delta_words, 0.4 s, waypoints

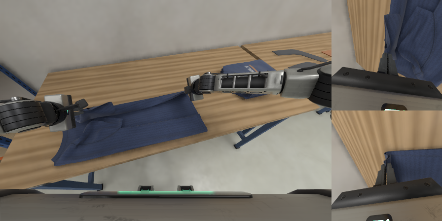R 120 445 450, -16 77 61, 20 63 -75, 4. L -350 374 265, -16 77 61, 10 63 -77, 2. Base. Head 0 54. Camera 1314, 0 81 58, 100 0 0

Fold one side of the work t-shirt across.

R right 4 down 13 near 11 tipaway 5 tipleft 1 close 4 L right 7 down 37 near 30 tipaway 5 cw 1 tipleft 2 open 3
